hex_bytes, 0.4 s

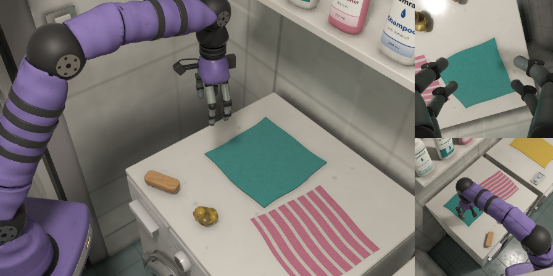R 2 730 850, 0 100 0, -26 0 97, 84, tips 18 -54 147, 18 47 147, -18 47 147, -18 -47 147. Camera 941, -1 71 71, 100 2 0

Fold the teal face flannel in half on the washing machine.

3E36F7B4C7F98084088008008918008007CC7FF8007CC7FF8008347FF
